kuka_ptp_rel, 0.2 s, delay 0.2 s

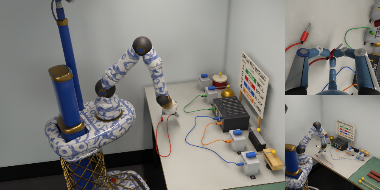R joints 44 35 5 135 -86 -34 78, 435 -113 62, 52 34 -78, 79 -54 29, 12, tips 0 -15 132, 10 6 131, -12 8 132. Torso joints 536. Base. Camera -485 -1413 1188, 41 75 -53, 86 -51 -6

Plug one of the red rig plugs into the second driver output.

PTP_REL {A1 -2.59, A2 -0.40, A3 -0.49, A4 0.74, A5 12.31, A6 0.55, A7 -2.73}
GRIP(8.1)
SET_index({index_x -1.2, index_y -0.1, index_z -0.2})
